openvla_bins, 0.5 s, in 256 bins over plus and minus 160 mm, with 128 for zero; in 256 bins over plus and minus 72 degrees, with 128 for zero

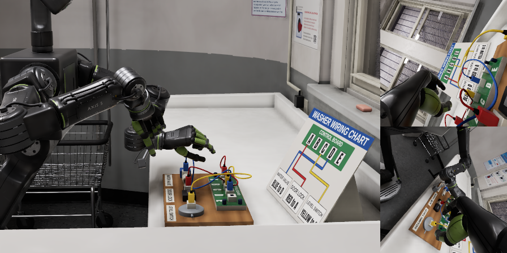R -100 58 1590, 34 91 23, -6 -22 97, 25, tips 15 19 124, 15 75 125, 6 44 74, -10 40 65, -21 39 59. L 50 85 1835, 78 49 39, -62 54 57, 17, tips 15 -24 124, 15 -70 125, 6 -43 74, -10 -40 66, -21 -39 60. Base. Camera 1478, 0 -98 -22

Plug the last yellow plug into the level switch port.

121 126 122 128 128 128 66 128 128 128 128 128 128 128 128 128 128 128 128 128 128 128 128 128 128 128 128 128 45 128 128 128 128 128 128 128 128 128 128 128 128 128 128 128 128 128 128
